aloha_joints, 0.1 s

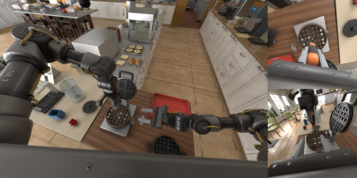R joints 52 49 -105 133 10 -15 -136, 342 -32 1097, 24 93 -28, 97 -26 0, 54. L joints 100 20 -111 125 -70 -1 150, 401 143 1095, -2 1 -100, 69 73 -1, 29. Torso joints 921. Base. Camera 126 4 1611, 62 4 -78, 6 -100 0
[1.747, 0.343, -1.935, 2.189, -1.229, -0.013, 2.623, 0.26, 0.903, 0.852, -1.834, 2.324, 0.171, -0.267, -2.380, 0.49, 0.921, 0.000, 0.000, 0.000]

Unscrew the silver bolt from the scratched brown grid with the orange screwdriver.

[1.739, 0.350, -1.928, 2.189, -1.234, -0.016, 2.774, 0.00, 0.904, 0.852, -1.834, 2.324, 0.171, -0.267, -2.379, 0.49, 0.921, 0.000, 0.000, 0.000]
